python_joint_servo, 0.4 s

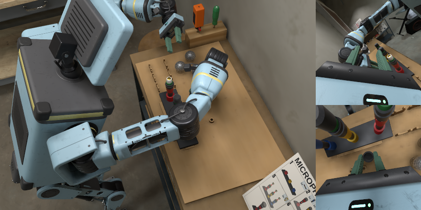R joints 121 10 -99 59 118 -98 60, 541 -62 97, -39 6 -92, 19 98 -1, 30. L joints 108 41 -79 84 -10 66 -137, 516 71 276, -30 -95 -1, -58 19 -79, 49. Torso joints 406. Base. Camera 144 -822 1291, 17 54 -83, 92 -38 -6
right.servo_j([2.115, 0.182, -1.727, 1.031, 2.057, -1.711, 1.039])
right.gripper.move(0.030)
left.servo_j([1.890, 0.724, -1.370, 1.468, -0.170, 1.150, -2.385])
left.gripper.move(0.049)
torso.move(0.406)
base.move(0.000, 0.000, 0.000)

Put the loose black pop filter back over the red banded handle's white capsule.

right.servo_j([2.130, 0.208, -1.707, 1.075, 2.046, -1.690, 1.023])
right.gripper.move(0.000)
left.servo_j([1.891, 0.724, -1.370, 1.470, -0.170, 1.149, -2.385])
